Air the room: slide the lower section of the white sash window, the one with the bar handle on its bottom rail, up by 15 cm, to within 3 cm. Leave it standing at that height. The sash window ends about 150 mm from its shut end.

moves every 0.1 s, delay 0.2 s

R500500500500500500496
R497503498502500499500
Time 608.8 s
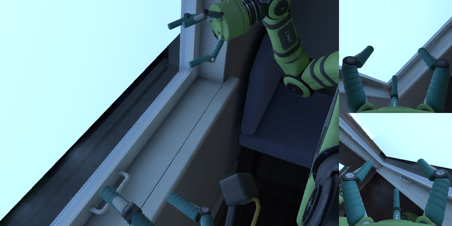C541 R507607433411519459458500591102e593656468 L490594314436519574577516562102e524653271

R493508494505499497489
R487516488509498495500
R482524483513497492490
R479530478517496491500
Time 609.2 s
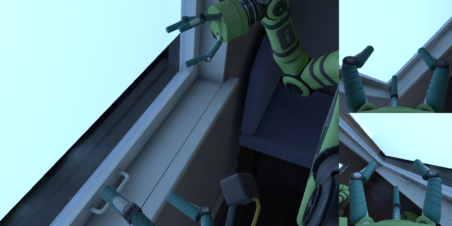C541 R505609431412522459457497590090e591655469 L490594314436519574577516562102e524653271

R478534474520496489490
R479536472521495489500
R480537471522496488490
R482538470522495489500
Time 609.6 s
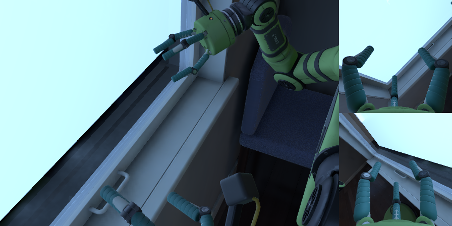C541 R498619424417540461452484587071e583651470 L490594314436519574577516562102e524653271

R483538469523495489490
R485539469523495489500
R486539469523496490491
R488540470522496490500
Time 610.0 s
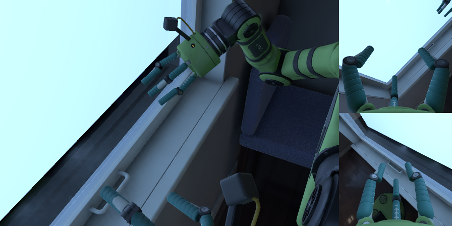C541 R492631414425558469445470578051e571647467 L490594314436519574577516562102e524653271

R489541470522496490490
R489542471522495490500
R489544471523495491500e467488476
R489546472523496491500e467481480
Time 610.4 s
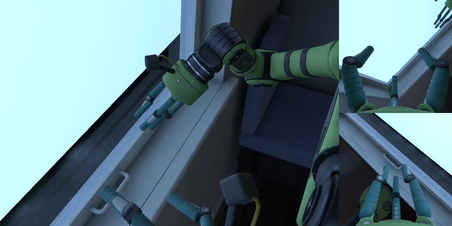C541 R488644405434573482438459567032e559645460 L490594314436519574577516562102e524653271

R490548473524496491500e466475481
R490548476523497492500e467471480
R490546479521497492497e469471478
R491542484518497494500e474477477
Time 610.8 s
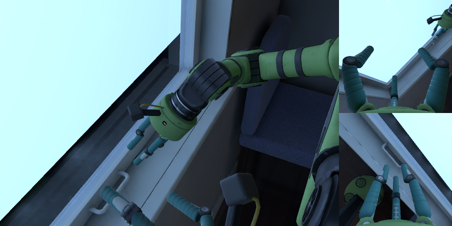C541 R485660396442582500430451552032e549638454 L490594314436519574577516562102e524653271

R492537487515498494500
R494530491512498496500
R495522493509499497500e490496483
R497514496e493495490
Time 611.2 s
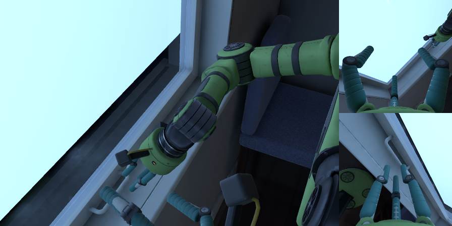C541 R482672391448584514426447541029e541633446 L490594314436519574577516562102e524653271

R498507498
hold
hold
R499501500
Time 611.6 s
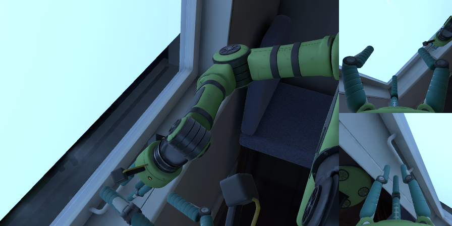C541 R481676390449584518425446538029e539631444 L490594314436519574577516562102e524653271

R491508503
R482517506
R477524508
R478526507
R483522506
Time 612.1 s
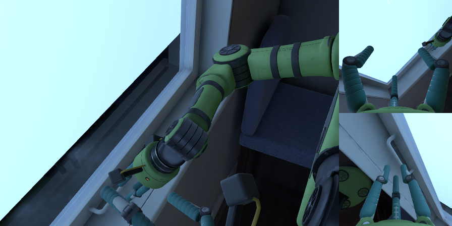C541 R478679391449584517425446538029e539632443 L490594314436519574577516562102e524653271

R488517504
R493511503
R496507501
hold
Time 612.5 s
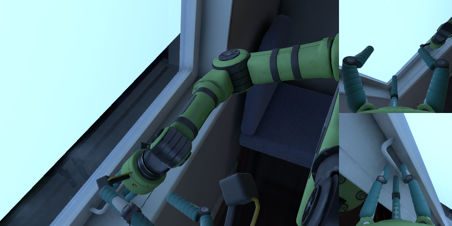C541 R472686393449584517425446538029e540634441 L490594314436519574577516562102e524653271

hold
hold
R500500500500500500471
hold
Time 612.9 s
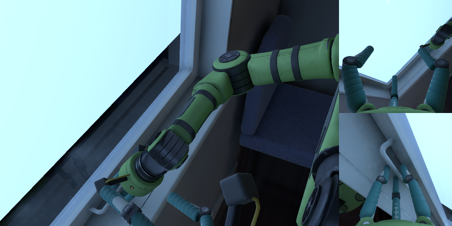C541 R471687393449584517425446538029e540634441 L490594314436519574577516562102e524653271

hold
hold
R501500500
R501494500
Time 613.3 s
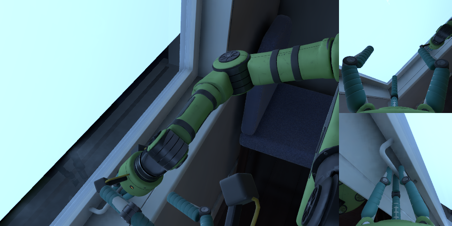C541 R471687393449584517425446537017e540634441 L490594314436519574577516562102e524653271

R501486500
R501471500
R501454500
R501436500
R501425500
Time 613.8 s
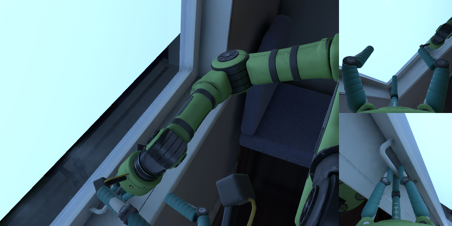C541 R471685393451585517423448538017e539632442 L488595315436519574577516562102e524653271

R502419499
R502425499
R502437499
R502451499
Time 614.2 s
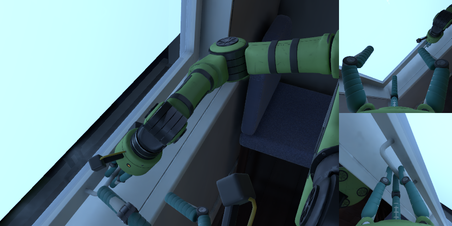C541 R471665393451585517423448538017e536622443 L489594314436519574577516562102e524653271

R502466499
R501479500e499494500
R501487500500500501500
hold
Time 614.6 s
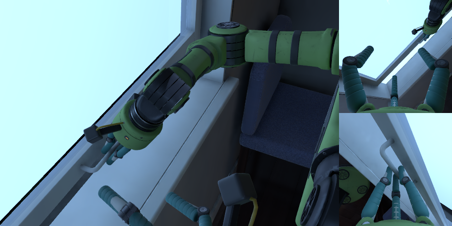C541 R471650393450585517424447538017e534615443 L489594315436519574577516562102e524653271

hold
hold
R501498500500500501515
hold
